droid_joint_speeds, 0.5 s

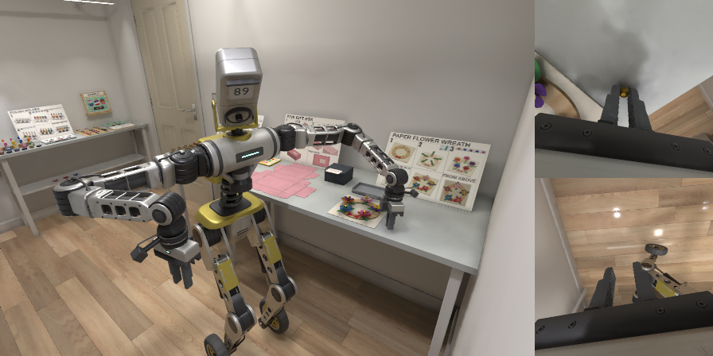R joints 75 92 -72 126 -88 92 -75, 309 -374 153, 0 0 -100, -94 -34 0, 28. L joints 85 69 -106 87 89 -69 65, 438 426 18, 0 0 -100, 72 -69 0, 14. Torso joints 393. Base. Camera 886 -546 672, -71 57 -40, 64 77 -4

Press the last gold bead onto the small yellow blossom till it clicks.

[0.00, 0.00, 0.00, 0.00, 0.00, 0.00, 0.00, 0.75, 0.08, 0.06, 0.05, 0.07, 0.01, -0.12, 0.00, 0.93, 0.000, 0.000, 0.000, 0.000]
